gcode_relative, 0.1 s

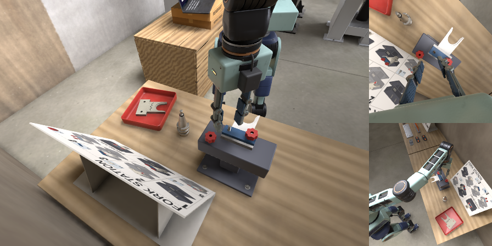R 685 -126 221, 0 0 -100, -47 88 0, 45. Camera 1001 -170 579, -63 -13 -76, -13 99 -7

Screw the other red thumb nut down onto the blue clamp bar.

G91 G1 X-0.1 Y-7.9 Z-6.5 A-0.1 B-0.2 C3.7 S45.5
